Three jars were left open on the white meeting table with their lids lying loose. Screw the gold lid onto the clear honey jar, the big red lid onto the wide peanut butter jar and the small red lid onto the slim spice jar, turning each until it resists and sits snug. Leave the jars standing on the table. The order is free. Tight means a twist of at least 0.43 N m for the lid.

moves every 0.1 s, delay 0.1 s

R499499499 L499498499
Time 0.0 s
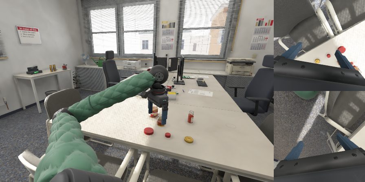C518 R625588306499600501457499590110e664568191 L525586402498600501455498590110e412585397

hold
L500499499
R500498498 L501499500
L502499502
L502499504500500499500
L503500506499500499500e505501502
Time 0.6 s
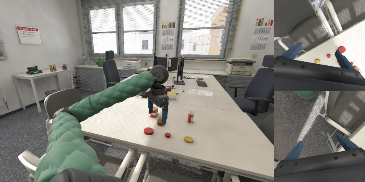C518 R625588306499600501457499590110e664568191 L526586402497600500455498589110e412585397

L504500507
L505500508499500499500e507500504
L506502509
L506502511499500499500e507502504
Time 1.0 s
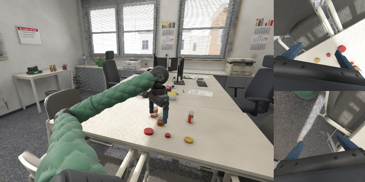C518 R625589306499600501457499590110e664568191 L528587406498600499455500589110e413586398

L507501513
L507502514499500499500e508502504
L508503515
L508503516499501498500e509502504
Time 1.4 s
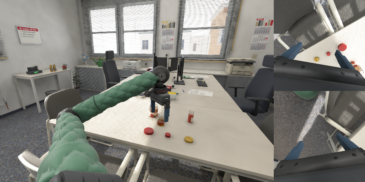C518 R625588306499600501457499590110e664568191 L530588410499600498455502589110e416586399

L509503517e510502505
L509504518499500498500e511502505
L509504519e510498505
L509505520e510498506
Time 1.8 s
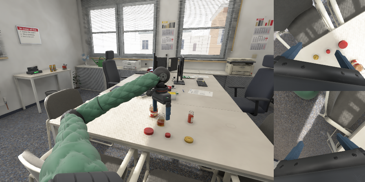C518 R625588306499600501457499590110e664568191 L534591419501600496456504590110e419589400

L509505521500500499500e511498506
L509506521e511498506
L509504522500500499500e512496506
L508506522e511496505
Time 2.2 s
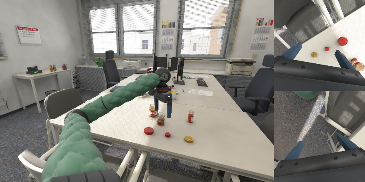C518 R625588306499600501457499590110e664567191 L538593427502600495456506590110e424589402

L508506523500501499500e511495506
L508506523e511494506
L507506523e511495506
L506504523e511492506
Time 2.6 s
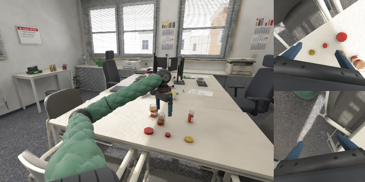C518 R625588306499600501457499590110e664567191 L542596438503600494457507590110e428589404

L505506523e511493505
L505506522501500500500e511492505
L504505523e511491506
L503506522e511493506
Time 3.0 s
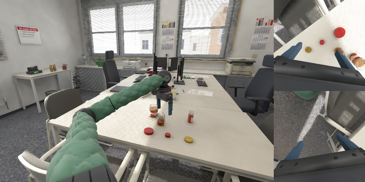C518 R625589306499600501457499590110e664568191 L545600448503600494457507590110e432589405

L502505522501500501500e511493505
L501503521502500501500
L500504520
L499504520502499500500
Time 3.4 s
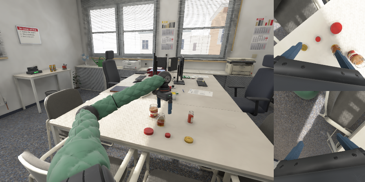C518 R625589306499600501457499590110e664568191 L546603458502600495457505590110e435586407

L498503520502499501500e512500504
L498503518e511499504
L497502517502500501500e511500504
L497502516e512504503
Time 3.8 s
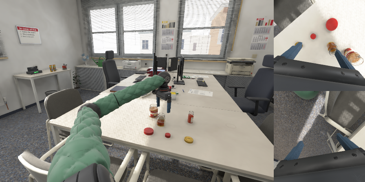C518 R625589306499600501457499590110e664568191 L546605465501600497456503590110e437583408

L496500515e512505503
L496501514501500501500e513506503
L496501513502499501500
L497500511e511506502
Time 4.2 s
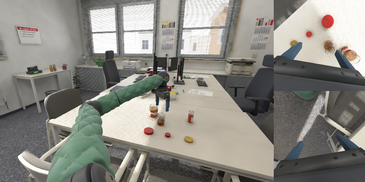C518 R625588306499600501457499590110e664568191 L545606472500600498456502590110e439581409

L496500509501500501500
L496499508501500501500e510505502
L497500507
L497499506
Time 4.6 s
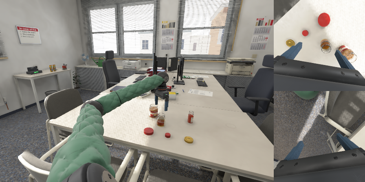C518 R625589306499600501457499590110e664568191 L544607478498600499456500590110e440580410

L497499504501500500500
Le507506501
L498498500
hold
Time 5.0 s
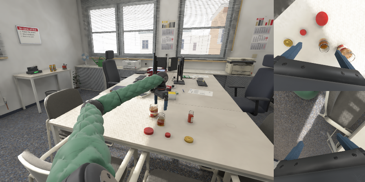C518 R625588306499600501457499590110e664567190 L544607480498600500456499590110e441579410

hold
hold
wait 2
L498497497
L497496497
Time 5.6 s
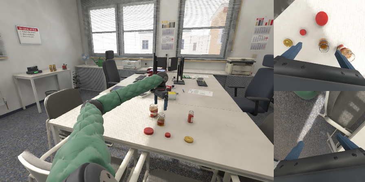C518 R625588306499600501457499590110e664568191 L544607480498600500456499590110e441579410

hold
hold
hold
R500503508502504504500e499497506 L499499499500495500500
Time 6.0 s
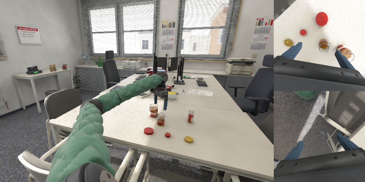C518 R625588306499600501457499590110e664568191 L543607480498600501456499590110e440578410

R501507519503510508500e499495508 L500499500500489500495
R504510532505516513500 L500501502500482500500
R507513542506520517500 L500504504500476500492
R507516547507522519500 L500505505500474500500
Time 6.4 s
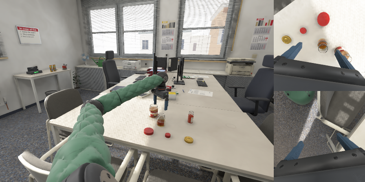C518 R626592313490599505469492595110e664568193 L544608481498600500443499582105e441580410

R506516549508523519500 L500505504500473500496
R506516550508524519500 L500504503501472500500
R507515550508524519500 L499503503501472500496
R508515551509524520500 L499503503500473500500
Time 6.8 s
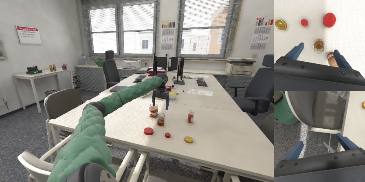C518 R629599332468592521505479598110e661581200 L543611483497600499416498555098e443583410

R510515551509524520500 L500503504500473500497
R510515552508524520500 L500503504500472500500
R511514553508524520500 L500503504500472500496
R511514551508524519500 L500504503500472500500
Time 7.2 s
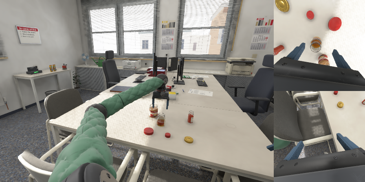C518 R632605350455580541538476589110e656596208 L544612485498600498403498523091e445586410

R513515549509525519500 L500503503501472500497
R512516547509524519500 L500503503501473500500
R511517547509525520500 L500503503500472500500
R509518543508523519500 L500504504500473500500
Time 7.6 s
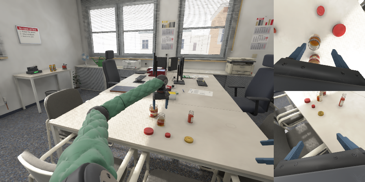C518 R637614374454559566574485565110e649609216 L544615486499600498402498479084e447589410

R508520539508521517500 L501504504500472500500e515512501
R506523535509517512500 L501505505500472500500
R504525532510514506500 L501506506500472500503
R501527530510512503500 L501505506501472500500
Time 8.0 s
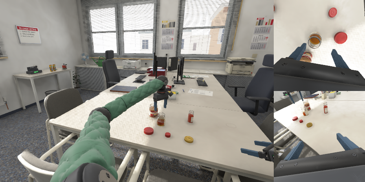C519 R640622390463541583591499541110e641621223 L545617488499600497418498443084e450591410

R499528528510511502500 L501504505501473500496
R498529525510510502500 L500504504501474500500
R498531522510510503500 L501505504500474500500
R498526517509509502500 L501503503500479500500
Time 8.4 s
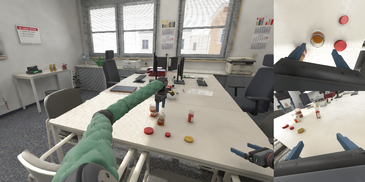C519 R641635402475528593597499526110e631633229 L545619491501600497447498416084e454595410

R498520513507507502500 L500501501500486500500
R498510508504505501500 L499500499501492500500
hold
hold
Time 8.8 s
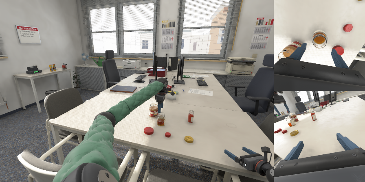C519 R640644408484519597599500516110e622641233 L546621492501600497467498406083e456597409

hold
hold
hold
R499497498
R499495498 L499498499
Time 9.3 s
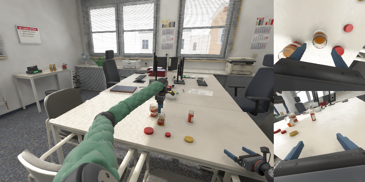C519 R640644409485518597599500516110e622641233 L546621492501600498467498406083e456597409

R499495498
hold
R499498498
hold
L500500498500500500494
L503504497
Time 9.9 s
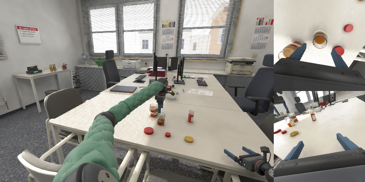C519 R640644408485518597599500516110e622641232 L546621492501600498467498406083e456597409

L505510496
L505515496
L503518497
L501517498500500499500
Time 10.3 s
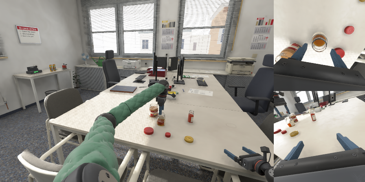C519 R640644408485518597599500516110e622641232 L548626491501600498467498406077e457599409

L500514498
L499507498
hold
hold
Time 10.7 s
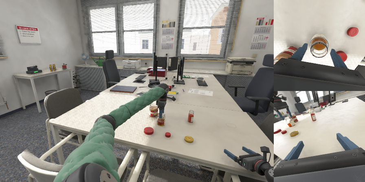C519 R640644408485518597599500516110e622641232 L549632491502600497467498406077e456601408

L499498499500500500460
L499498499500500500460
L499498498500500500460
L499498498500500500460
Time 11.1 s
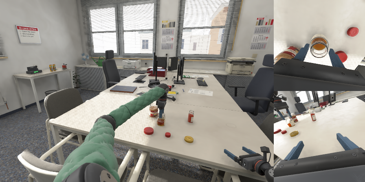C519 R640644408485518597599500516110e622641232 L549632491502600497467498406056e456601408

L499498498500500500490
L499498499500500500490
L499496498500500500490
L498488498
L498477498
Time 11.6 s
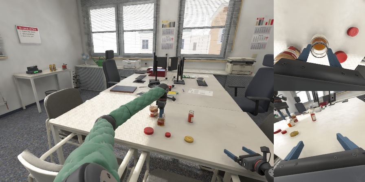C519 R640644408485518597599500516110e622641232 L549632491501600497467498406054e456601408

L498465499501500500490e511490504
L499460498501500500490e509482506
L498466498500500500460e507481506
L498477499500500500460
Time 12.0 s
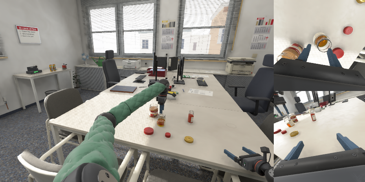C519 R640644408485518597599499516110e622641232 L548622491501600498467498406054e456596410

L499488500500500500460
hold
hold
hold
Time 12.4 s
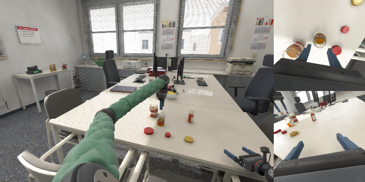C519 R640644408485518597599500516110e622641232 L548616491501600497467498406054e457593411

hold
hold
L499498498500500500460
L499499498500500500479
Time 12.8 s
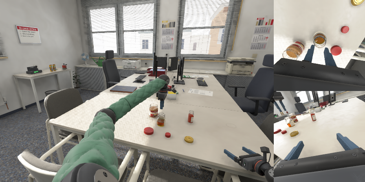C519 R640644408485518597599500516110e622641232 L548616491501600498467498406021e457593411

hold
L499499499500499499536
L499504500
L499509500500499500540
